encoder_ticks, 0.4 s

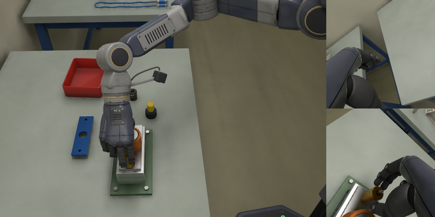R joints 39 80 -93 69 114 -63 -62, 545 -128 118, 0 0 -100, 12 99 0, 26, tips 15 26 124, 24 67 125, 6 68 125, -10 40 66, -22 39 59. L joints 69 61 -48 123 59 -107 26, 413 302 276, 0 0 -100, -100 0 0, 96, tips 15 12 123, 21 -106 124, 4 -106 125, -13 -107 122, -28 -104 102. Torso joints 612. Base. Camera 540 358 760, -12 -69 -71, -98 18 -1
2493,2953,986,2833,3343,1337,1339,26,15,26,124,24,67,125,6,68,125,-10,40,66,-22,39,59,2836,2745,1502,3446,2721,831,2340,96,15,12,123,21,-106,124,4,-106,125,-13,-107,122,-28,-104,102,612,0,0,2048

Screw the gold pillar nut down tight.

2328,2955,1031,2578,3399,1038,908,26,15,27,124,24,67,125,7,68,125,-10,40,66,-22,39,59,2837,2745,1502,3447,2721,831,2340,96,15,12,123,21,-106,124,4,-106,125,-13,-107,122,-28,-104,102,612,0,0,2048
